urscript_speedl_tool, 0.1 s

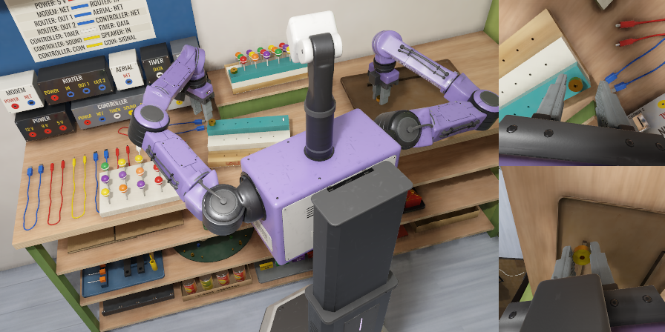R 342 1039 1249, 1 100 0, -47 1 88, 25. L -250 1010 1204, 0 100 0, -75 0 66, 42. Base. Camera 1159, -7 73 68, 100 9 0

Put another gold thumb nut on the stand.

speedl(in_tool([0.221, 0.165, -0.001, 0.01, 0.00, -1.32]), a=5) # right
rq_move(214) # right
speedl(in_tool([-0.044, -0.023, 0.012, -0.04, 0.00, -0.63]), a=5) # left
rq_move(141) # left
set_base([0.000, 0.000, 0.00])
